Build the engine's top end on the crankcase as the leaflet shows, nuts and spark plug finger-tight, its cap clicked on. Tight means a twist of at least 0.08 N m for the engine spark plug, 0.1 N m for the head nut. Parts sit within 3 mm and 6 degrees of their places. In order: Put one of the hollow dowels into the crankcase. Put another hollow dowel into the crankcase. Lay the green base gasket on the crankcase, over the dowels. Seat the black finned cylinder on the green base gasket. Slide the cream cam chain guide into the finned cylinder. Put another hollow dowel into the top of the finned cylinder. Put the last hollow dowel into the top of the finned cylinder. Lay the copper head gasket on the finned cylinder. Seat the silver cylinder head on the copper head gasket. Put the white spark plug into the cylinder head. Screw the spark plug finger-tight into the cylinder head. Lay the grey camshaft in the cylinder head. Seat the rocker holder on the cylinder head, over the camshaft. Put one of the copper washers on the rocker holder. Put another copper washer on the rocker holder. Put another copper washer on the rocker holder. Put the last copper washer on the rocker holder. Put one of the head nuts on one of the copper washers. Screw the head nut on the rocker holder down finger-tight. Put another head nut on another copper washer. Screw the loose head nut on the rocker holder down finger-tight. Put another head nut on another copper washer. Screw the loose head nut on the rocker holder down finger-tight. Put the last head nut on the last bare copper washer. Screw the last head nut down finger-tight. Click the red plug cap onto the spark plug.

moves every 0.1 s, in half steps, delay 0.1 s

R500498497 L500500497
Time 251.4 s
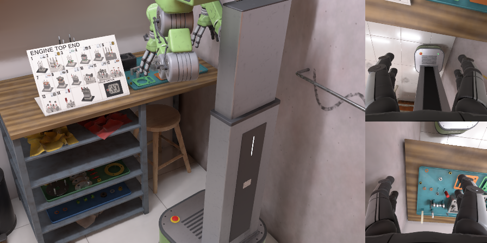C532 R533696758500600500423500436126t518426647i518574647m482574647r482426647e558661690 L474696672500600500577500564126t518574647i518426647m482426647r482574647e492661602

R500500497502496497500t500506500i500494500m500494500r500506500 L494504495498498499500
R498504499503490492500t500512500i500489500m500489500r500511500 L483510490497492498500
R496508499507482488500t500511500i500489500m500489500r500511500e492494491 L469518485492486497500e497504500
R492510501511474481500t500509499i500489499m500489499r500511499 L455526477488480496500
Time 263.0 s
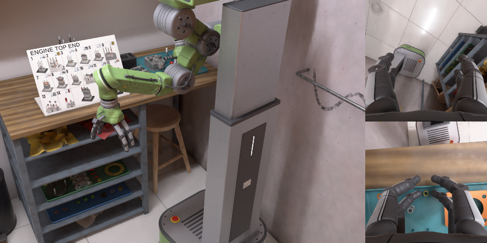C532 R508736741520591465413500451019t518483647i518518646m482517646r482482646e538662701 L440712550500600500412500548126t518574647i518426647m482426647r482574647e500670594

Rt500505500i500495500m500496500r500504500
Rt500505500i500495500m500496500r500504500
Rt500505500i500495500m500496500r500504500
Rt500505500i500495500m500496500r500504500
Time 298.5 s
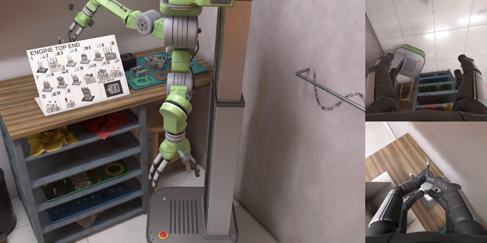C532 R363685736438579504507500600000t518494646i518506646m482511647r482488647e465650692 L498712502500600500408500461126t518574647i518426647m482426647r482574647e501669576

R504568498
R502572498
R502570498
R502564500
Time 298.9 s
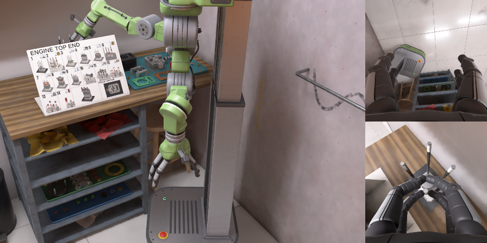C532 R363699736439579504507500600000t518494646i518506646m482511647r482488647e465655691 L498712502500600500408500461126t518574647i518426647m482426647r482574647e501669576

R502554500
R502542500
R504528498
R504518498
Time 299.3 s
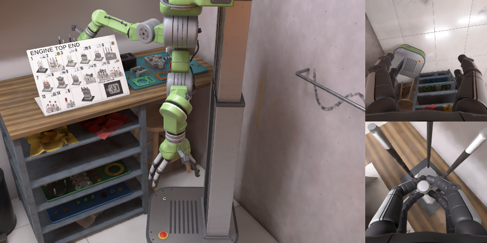C532 R363711736438579504507500600000t518494646i518506646m482511647r482488647e465660691 L498712502500600500408500461126t518574647i518426647m482426647r482574647e501669576

R502512500
R502510500
R502506500
hold
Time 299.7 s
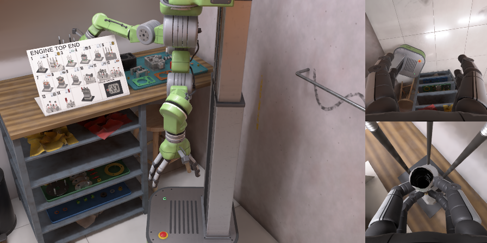C532 R363715736438579504507500600000t518494646i518506646m482511647r482488647e466661691 L498712502500600500408500461126t518574647i518426647m482426647r482574647e501669576

hold
Rt500503498i500495497m500493497r500507497
Rt500498499i500501499m500498498r500502499
Rt500491500i500508500m500504499r500497500
Rt500489501i500511501m500505500r500495500
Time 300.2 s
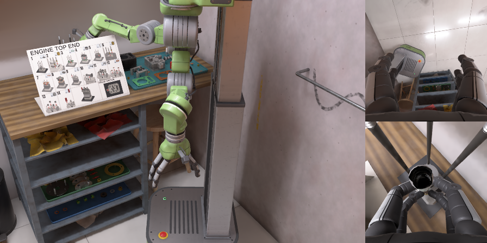C532 R363715736438579504507500600000t519494646i518506646m482512647r482488647e466661691 L498712502500600500408500461126t518574647i518426647m482426647r482574647e501669576

Rt500490501m500505500r500495500
Rt500493501i500509501
hold
Rt499500500i500506501
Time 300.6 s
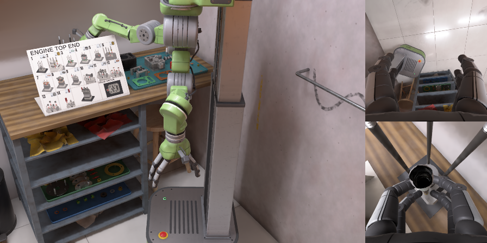C532 R363715736438579504507500600017t519482647i518515646m482517646r482483647e466661691 L498712502500600500408500461126t518574647i518426647m482426647r482574647e501669576

R502496500t500501500
R502488500t500502500r500501500
R502478500
R502468500i500498500
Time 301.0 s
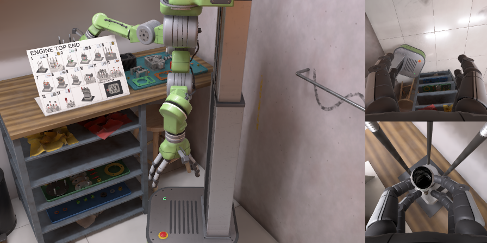C532 R363714736438579504507500600022t518483647i518520647m482517646r482483647e466661691 L498712502500600500408500461126t518574647i518426647m482426647r482574647e501669576

R502456500i500497500
R502442498
R500428498
R500416500
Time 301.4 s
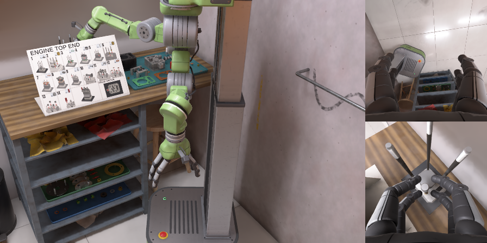C532 R363704736438579505507500600019t518483647i518518647m482517646r482483647e466658691 L498712502500600500408500461126t518574647i518426647m482426647r482574647e501669576

R500410500i500499500
R502410500e490472506
R502420498e488480508
R502432500e488484508
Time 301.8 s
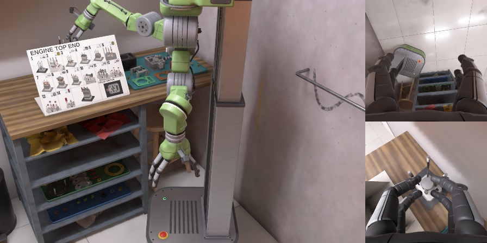C532 R363686736438579505507500600018t518483647i518517647m482517646r482483647e465651691 L498712502500600500408500461126t518574647i518426647m482426647r482574647e501669576

R502448500e490490508 Le500498500
R502460500e490494506
R504476500e494498504 Le500498500
hold
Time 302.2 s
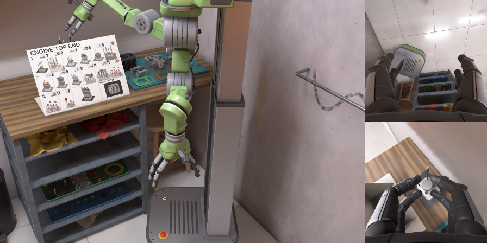C532 R363676736438579504507500600018t518483647i518517647m482517646r482483647e463649693 L498712502500600500408500461126t518574647i518426647m482426647r482574647e501669576

hold
hold
R512506500504494498500t500495500i500505500m500505500r500494500
R524518503508488494500t500489500i500511500m500510500r500489500
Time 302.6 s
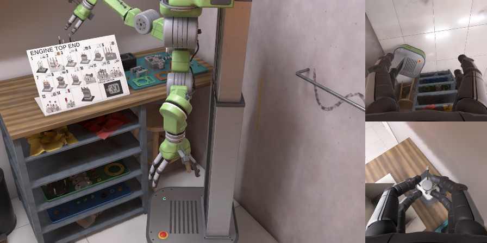C532 R363675736438579504506500600018t518483647i518517647m482517646r482483647e463649693 L498712502500600500408500461126t518574647i518426647m482426647r482574647e501669576

R540530507512480490500t500484500i500516500m500515500r500484500
R554538508516474487500t500482500i500518500m500518500r500482500
R570550507519464485500t500482500i500519500m500519500r500481500
R582558509523458481500t500482500i500519500m500519500r500481500
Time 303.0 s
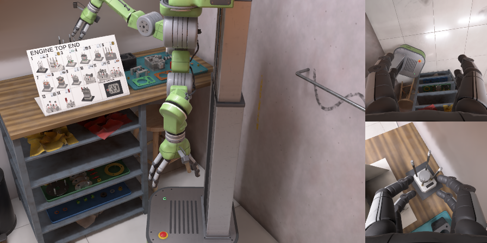C532 R372683738444583503490490599053t518465647i518534647m482534647r482466647e466652692 L498712502500600500408500461126t518574647i518426647m482426647r482574647e501669576

R584560509525456481500t500482500i500519500m500519500r500481500
R582562509525458481500
R570554507521464483500
R558544508517470485500
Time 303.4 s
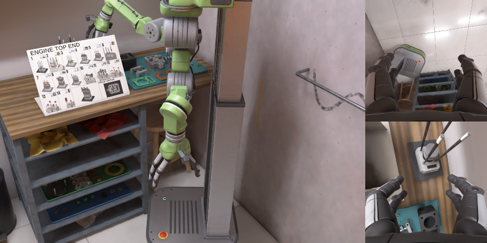C532 R390696740455589503458476588093t518445647i518554647m482554647r482446647e474657690 L498712502500600500408500461126t518574647i518426647m482426647r482574647e501669576

R544530504512478488500
R530520503508486492500
R516510501504494496500
hold
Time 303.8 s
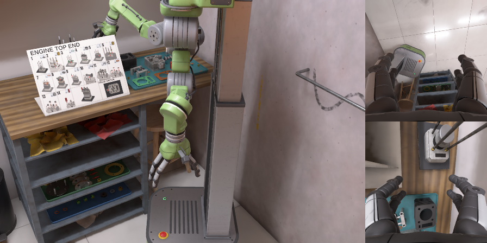C532 R398702741460592504444473578095t518444647i518555647m482555647r482445647e478661688 L498712502500600500408500461126t518574647i518426647m482426647r482574647e501669576

R502500498500500498500
hold
B500500501
B501497511
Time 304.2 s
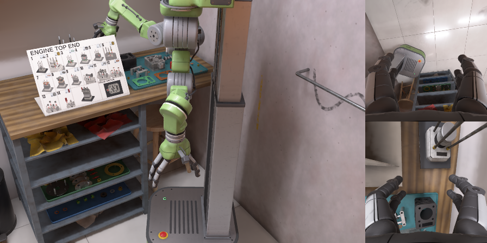C532 R398702741461592504444473578095t518444647i518555647m482555647r482445647e478661688 L498712502500600500408500461126t518574647i518426647m482426647r482574647e501669576

B503494525
B504492534
B504493529
B502496515
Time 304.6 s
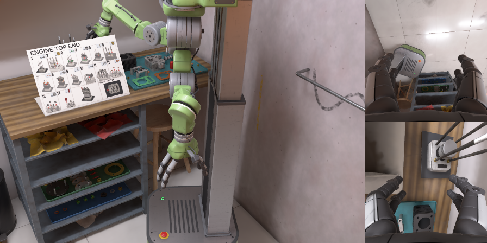C532 R389702734461592501439473574095t518444647i518555647m482555647r482445647e473661687 L506712503500600500411500455126t518574647i518426647m482426647r482574647e503669577

hold
hold
hold
hold
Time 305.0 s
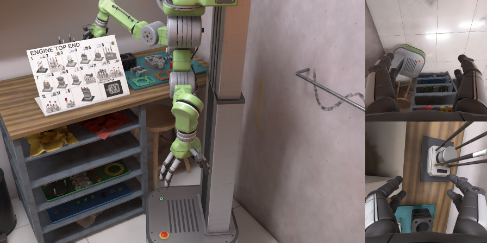C532 R387702733461592501437473573095t518444647i518555647m482555647r482445647e471661687 L507712503500600500412500453126t518574647i518426647m482426647r482574647e503669578

hold
hold
R512500509500498498500
R527500519502496498500e506514504 Le500498500
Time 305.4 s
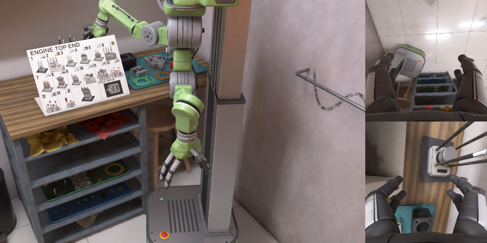C532 R387702733461592501437473573095t518444647i518555647m482555647r482445647e471661687 L507712503500600500412500453126t518574647i518426647m482426647r482574647e503669578

R545502528504494496500
R560504537504492494500
R576502546504490492500
R592506549505486488500
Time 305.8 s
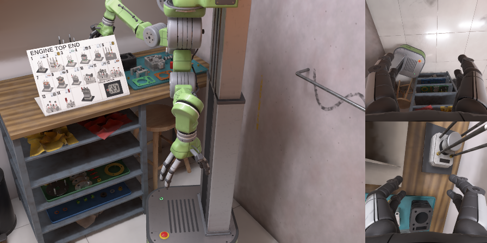C532 R397703740464593501433473569095t518444647i518555647m482555647r482445647e473663688 L507712503500600500411500453126t518574647i518426647m482426647r482574647e503668578

R606510543507482488500
R614512534507480486500
R616522506507472484500
R607528473507464484500
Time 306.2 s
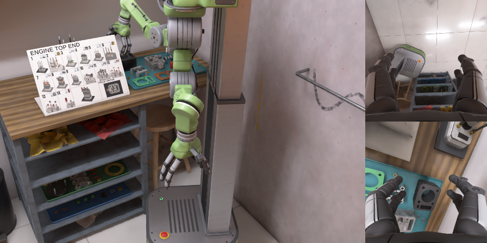C532 R419706748472596501422477558095t518444647i518555647m482555647r482445647e480663687 L507712503500600500412500453126t518574647i518426647m482426647r482574647e503668578

R585538436507454482500
R561542411507444480500
R549542406505434480500
R548538414503430482500
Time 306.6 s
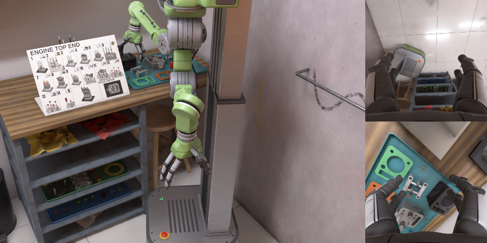C532 R436714734484599498404485525095t518444647i518555647m482555647r482445647e489666675 L507712503500600500412500453126t518574647i518426647m482426647r482574647e503668578

R551532435501428484500
R554528453499428484500
R554524471497434486500
R549524482497444488500
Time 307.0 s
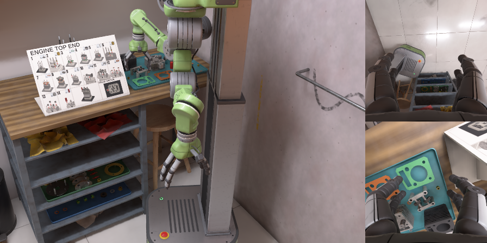C532 R448720721497600495404496474095t518444647i518555647m482555647r482445647e496669666 L507712503500600500411500453126t518574647i518426647m482426647r482574647e503668578

R538524492497456490500
R528528495496470494500
R516532499498484496500
R506532500
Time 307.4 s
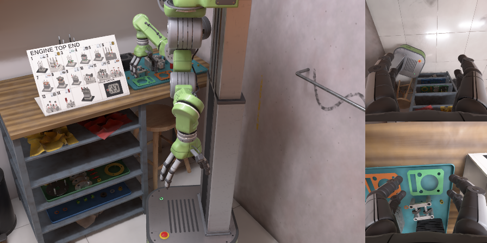C532 R455726719504600492415499448095t518444647i518555647m482555647r482445647e498671663 L507712503500600500411500453126t518574647i518426647m482426647r482574647e503668578

R500526500
R500518500
hold
hold
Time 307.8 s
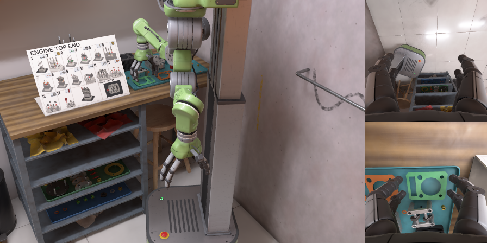C532 R456731720505600493415500447095t518444647i518555647m482555647r482445647e498674663 L507712503500600500412500453126t518574647i518426647m482426647r482574647e503668578

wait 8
R500500500
R498502500
hold
hold
hold
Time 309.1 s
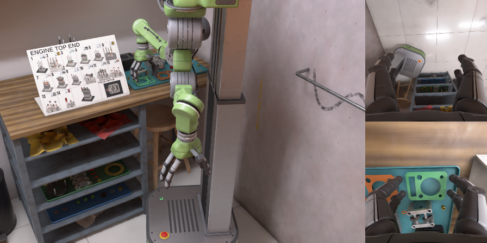C532 R455731719505600493415500447095t518444647i518555647m482555647r482445647e498674663 L507712503500600500412500453126t518574647i518426647m482426647r482574647e503668578

R500508498498500500500e500492500
R498516496
R498520496
R500518498
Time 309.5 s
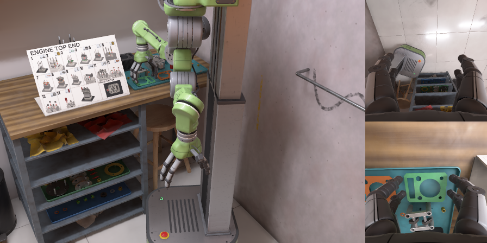C532 R455732719505600492415500447095t518444647i518555647m482555647r482445647e498673663 L507712503500600500412500453126t518574647i518426647m482426647r482574647e503668578

R500512500
R500510500
hold
hold
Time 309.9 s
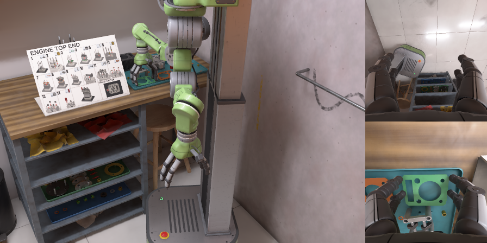C532 R455736719505600492415500447095t518444647i518555647m482556647r482444647e498674663 L507712503500600500412500453126t518574647i518426647m482426647r482574647e503668578

hold
Rt500508500i500496500r500505500
R502500502t500513500i500490500r500511500
Rt500513500i500489500r500512500
Rt500507499i500502499r500511500
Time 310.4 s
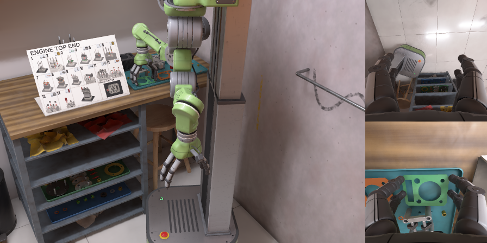C532 R455736719505600492415500447086t518451647i518553647m482556647r482447646e498674663 L507712503500600500412500453126t518574647i518426647m482426647r482574647e503668578

Rt500493500i500500499m500497501r500503501
Rt500495500i500495500m500490501r500507501
Rt500500501i500487500m500484501r500513500
Rt500503500i500491501m500487501r500511500
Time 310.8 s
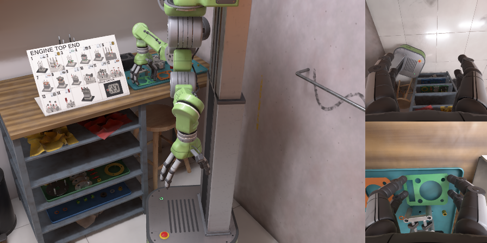C532 R455736719505600492415500447082t518452647i518549646m482556647r482450647e498674663 L507712503500600500412500453126t518574647i518426647m482426647r482574647e503668578

Rt500502500m500490500r500511500
Rt500501499i500497500m500492500r500510500
Rt500502500i500497500m500490501r500512500
Ri500496500m500489501r500513500
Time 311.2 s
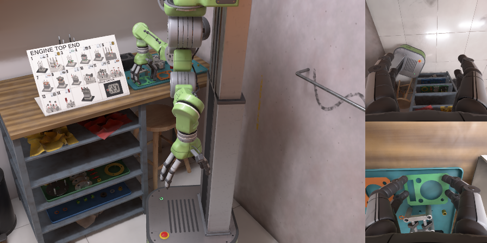C532 R455735719505600492415500447069t518455647i518540647m482551647r482452647e498674663 L507712503500600500411500453126t518574647i518426647m482426647r482574647e503668578

Rm500489500
Rt500501500
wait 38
R500500498
R500494498
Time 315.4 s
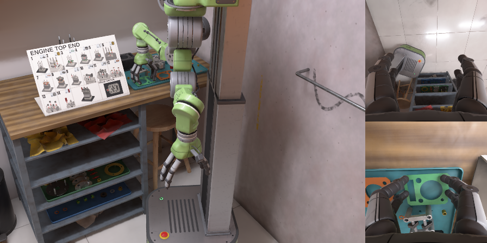C532 R455735719505600492415500447064t518457647i518537647m482551647r482452647e498674663 L507712503500600500412500453126t518574647i518426647m482426647r482574647e503668578

R500486500
R500478502
R500480500
hold
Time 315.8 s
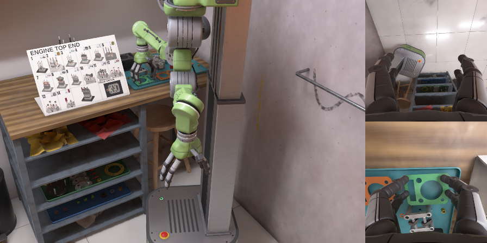C532 R455733719505600492415500447064t518457647i518537647m482550647r482453647e498673663 L507712503500600500412500453126t518574647i518426647m482426647r482574647e503668578

hold
hold
R502486500494504504500
R502472502488510507500
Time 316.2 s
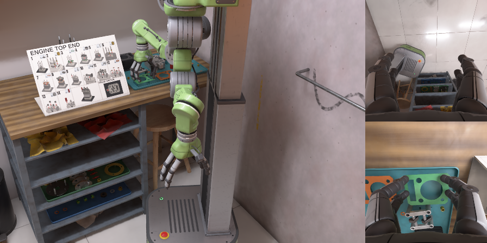C532 R455731719505600492415500447064t518457647i518537647m482551647r482453647e498673663 L507712503500600500412500453126t518574647i518426647m482426647r482574647e503668578

R495458512486522509500e483484519
R491452524488534507500e479490529
R480454537492548506500e476496535
R468464546496560504500e478498539
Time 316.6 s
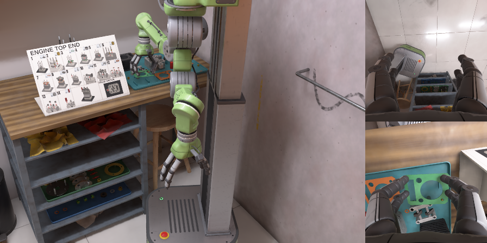C532 R454723721497599483408491461064t518457647i518537647m482551647r482453647e495670666 L507712503500600500412500453126t518574647i518426647m482426647r482574647e503668578

R459474550500568500500e478496541
R453480554500572498500e476498543
R449484558500574496500e472498547
R445486563502576496500e470494549
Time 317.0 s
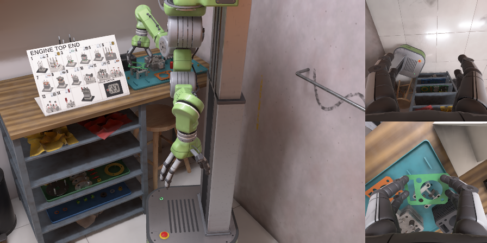C532 R446717731489598485401490507064t518457647i518537647m482551647r482452647e490669675 L507712503500600500412500453126t518574647i518426647m482426647r482574647e503668578

R440488569502574496500e463490554
R436488575502572496500
R434486581500570494500
R436482583500564492500
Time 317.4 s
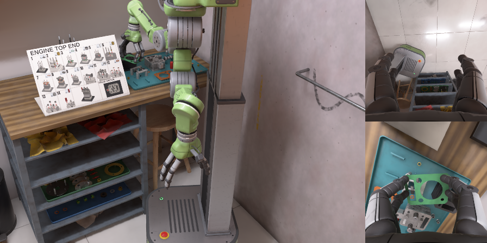C532 R433715746487599492419494558064t518457647i518537647m482551647r482453647e482667687 L507712503500600500411500453126t518574647i518426647m482426647r482574647e503668578

R444482575500550492500
R457484564500534492500
R474498543500520494500
R487514521502510496500
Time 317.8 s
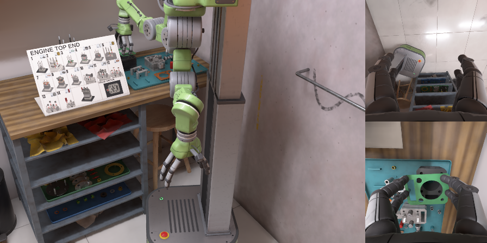C532 R421712762491599494445500584064t518457647i518537647m482551647r482453647e470659703 L507712504500600500411500453126t518574647i518426647m482426647r482574647e503668578

R498520506
R500514500
R502508498
hold
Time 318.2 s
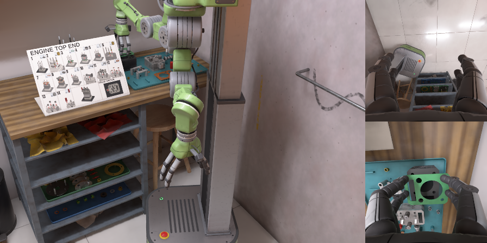C532 R419715765493600495449501586064t518457647i518537647m482551647r482452647e468659705 L507712503500600500412500453126t518574647i518426647m482426647r482574647e503668578

hold
hold
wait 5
R504498498
hold
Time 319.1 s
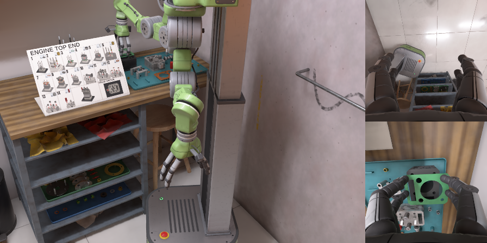C532 R419715765493600495449500586064t518457647i518537647m482551647r482452647e468660705 L507712503500600500412500453126t518574647i518426647m482426647r482574647e503668578

hold
hold
R502506498500500498500e500492498
R504516496502500496500
R504520496
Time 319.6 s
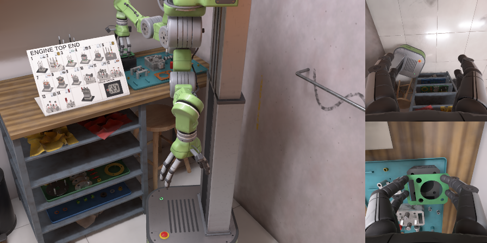C532 R420716765493600495449501586064t518457647i518537647m482551647r482452647e468659705 L507712503500600500412500453126t518574647i518426647m482426647r482574647e503668578

R504518498
R502512498
R502508498
hold
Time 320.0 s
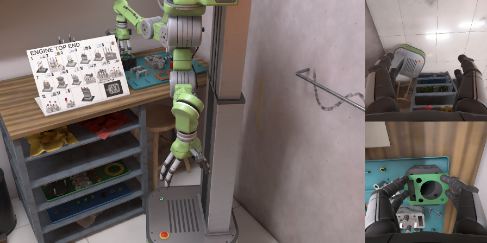C532 R420720765494600496449500586064t518457647i518537647m482551647r482452647e468661704 L507712503500600500412500453126t518574647i518426647m482426647r482574647e503668578

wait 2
Rt500499500i500501500m500490501r500511500
Rt500494500i500508500m500496500r500503500
Rt500489500i500516500m500502500r500495500
Rt500489500i500517500m500504500r500492500
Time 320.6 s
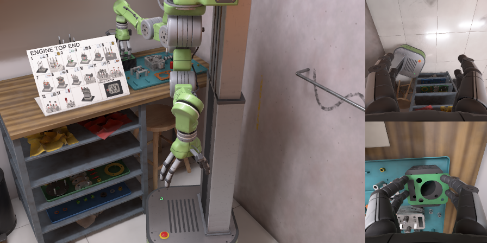C532 R420721765494600496449500586067t518456647i518538647m482551647r482453647e468661704 L507712503500600500412500453126t518574647i518426647m482426647r482574647e503668578

Ri500512499m500505499r500491499
Rr500495499
hold
hold
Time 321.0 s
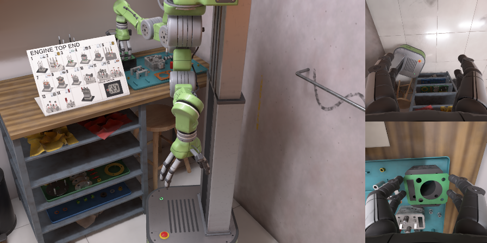C532 R420721765494600496449500586093t518445647i518554647m482555646r482445647e468661704 L507712503500600500412500453126t518574647i518426647m482426647r482574647e503668578

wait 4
R502496498
R502490498
R502486500
R502480500
